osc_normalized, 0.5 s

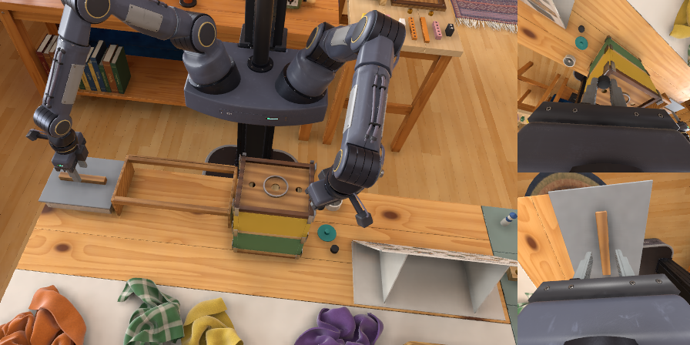R 409 -492 99, 0 0 -100, -100 0 0, 42. L 556 189 310, -21 -12 -97, 47 -88 0, 22. Camera 1058 42 1122, -57 -1 -82, -9 99 6

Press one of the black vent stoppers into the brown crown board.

[0.000, -0.002, -0.002, 0.000, 0.000, 0.000, 0.24, -0.176, -0.435, 0.016, 0.005, 0.004, 0.553, 0.77]
